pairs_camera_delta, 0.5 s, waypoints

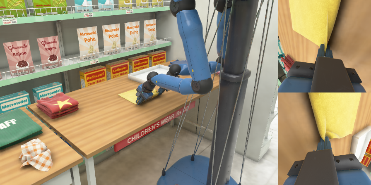R 142 1 1583, -36 63 69, -60 -72 34, 4. L -2 58 1453, -37 63 69, 60 73 -34, 7. Base. Camera 1454, -1 -92 -40

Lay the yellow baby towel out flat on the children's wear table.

R: position x=+5 y=+4 z=-4 rotation rx=-0.2 ry=+0.1 rz=-0.2 grip=-3 | L: position x=+5 y=+4 z=-4 rotation rx=-0.3 ry=+0.3 rz=-0.6 grip=-1 | base forward=+0 left=+0 turn_left=+0.0
